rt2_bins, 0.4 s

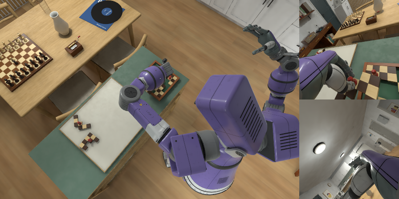R 414 -200 546, 0 99 16, 97 -4 24, 96, tips 15 -12 123, 21 106 124, 4 106 125, -13 107 122. L 491 242 124, 2 -3 -100, -17 -99 3, 8, tips 15 -35 124, 24 -58 125, 7 -57 125, -10 -38 58. Base. Camera 5 338 1134, 34 -8 -94, -18 -98 2

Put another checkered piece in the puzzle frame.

0 128 128 128 128 128 128 0 128 128 128 128 128 128 128 128 128 128 128 128 147 111 110 127 127 147 255 128 128 128 128 128 128 128 128 128 128 128 128 128 128 128
